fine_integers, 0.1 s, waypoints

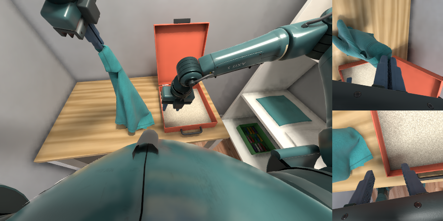R 396 -70 154, 20 17 -97, 0 -98 -17, 50. L 475 140 394, 45 0 -89, 86 -27 44, 3. Base. Camera 103 -10 532, 60 -8 -80, -13 -99 0
39626,-6972,15354,-29546,297,-2935,4986,47499,14037,39432,22329,16992,5367,345,0,0,0

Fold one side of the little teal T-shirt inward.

40153,-6032,15154,-29517,312,-3205,4986,50473,13647,36432,22176,16962,5474,0,-1,1,0
